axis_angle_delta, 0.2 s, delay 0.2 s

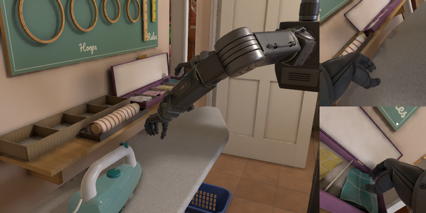R 736 -357 1027, 43 -2 -90, 90 -2 43, 21, tips 13 22 104, 18 55 105, 3 55 105, -11 56 102, -23 58 92. L 477 339 952, 10 -12 -99, -91 39 -14, 26, tips 12 -20 104, 18 -59 105, 3 -59 105, -11 -59 102, -24 -60 92. Base. Camera -2 1170 1366, 47 -83 -30, -87 -50 0

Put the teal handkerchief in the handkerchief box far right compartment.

right position: 1.3 0.3 0.0; rotation: 0.02 -0.49 -0.87 3.1; gripper: 1.2; thumb: 0.0 0.4 0.0; index: 0.0 -0.2 -0.1; middle: 0.0 -0.1 -0.1; ring: 0.0 -0.1 0.0; little: 0.1 -0.1 0.0
left position: 0.0 0.0 0.0; gripper: 2.6; thumb: 0.0 0.0 0.0; middle: 0.0 0.0 0.0; little: 0.0 0.0 0.0
base: 0.0 0.0 0.0
